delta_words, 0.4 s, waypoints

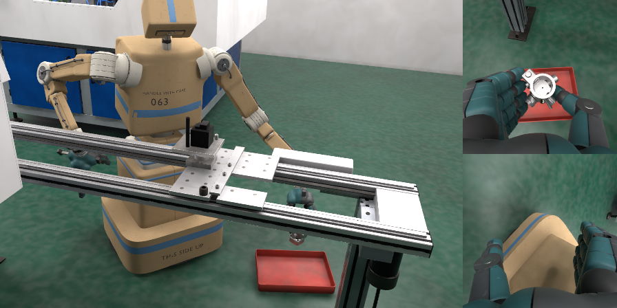R -592 977 1692, 1 89 45, 20 -44 87, 156, tips 0 -96 181, 43 93 184, 14 93 184, -14 93 184, -43 93 184. L 355 1123 1551, -3 78 -63, -100 0 4, 49, tips 0 34 179, 43 -40 183, 14 -40 183, -14 -40 183, -43 -40 183. Camera 1367, 2 44 90, 100 -5 0

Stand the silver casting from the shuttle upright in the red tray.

R down 66 tipaway 0t500500500i500500500m500500500r500500500l500500500 L down 65 tipaway 0 close 15t500475493i500514497m500514497r500513497l500513498
